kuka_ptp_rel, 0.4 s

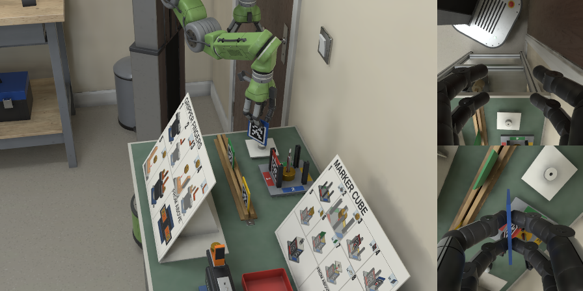R joints 36 -23 65 71 118 150 18, 378 -415 992, -1 0 -100, 44 90 0, 0, tips 19 -8 146, 18 6 146, -18 6 147, -18 -7 147. L joints -58 -56 89 81 64 -152 -30, 227 -37 1041, 0 0 -100, 88 47 0, 49, tips 18 33 146, 18 -33 146, -18 -33 146, -18 33 146. Torso joints 827. Base. Camera 697 -1882 2025, -23 76 -60, 95 30 2

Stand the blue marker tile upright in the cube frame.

R: PTP_REL {A1 0.40, A2 11.03, A3 -2.42, A4 -10.37, A5 3.44, A6 -4.16, A7 -11.51}
L: GRIP(49.3)
